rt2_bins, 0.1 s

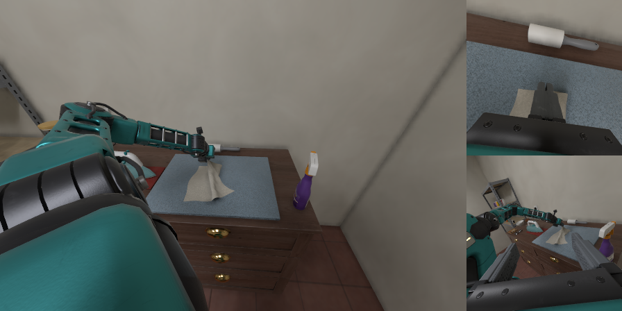R 346 -53 386, -5 99 -10, 99 4 -14, 94. L 423 629 92, 48 48 -73, 71 -70 0, 2. Camera 98 66 532, 54 62 -56, 75 -66 0

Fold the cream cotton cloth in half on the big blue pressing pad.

0 128 128 128 128 128 128 0 125 134 122 129 127 129 254
